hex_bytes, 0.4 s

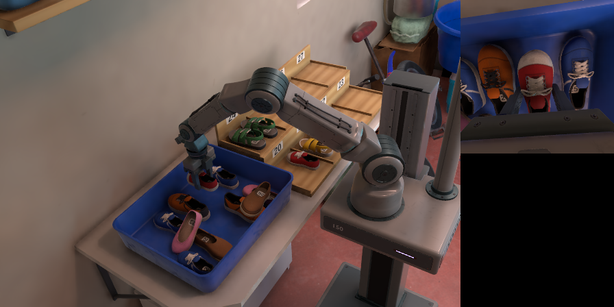R -215 1002 1155, 0 100 0, 62 0 78, 55. Base. Camera 1076, -7 61 79, 99 12 0

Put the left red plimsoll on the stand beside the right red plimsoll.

77488961D80080080097C800800800
